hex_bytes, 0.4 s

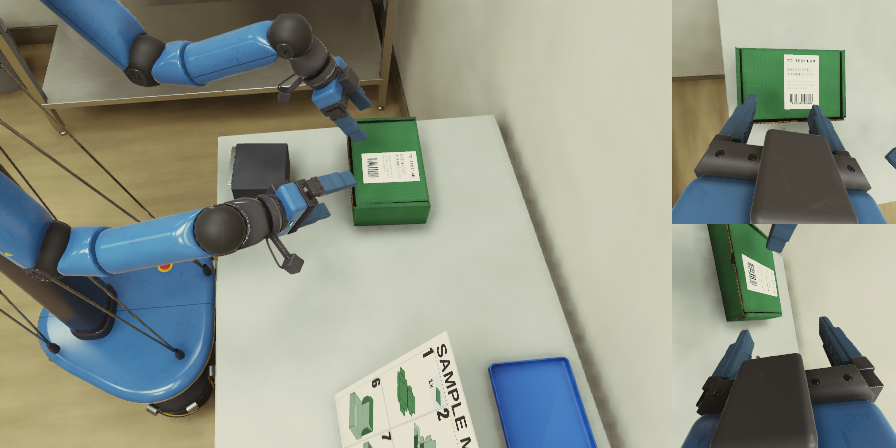R -2 763 518, 76 38 53, 43 -90 3, 94. L 51 784 715, 56 82 -8, -14 0 -99, 74. Base. Camera 1827, 0 86 52, 100 0 0

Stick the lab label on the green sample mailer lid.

80080080080080080001079B6145D783C7A97A8224800800800
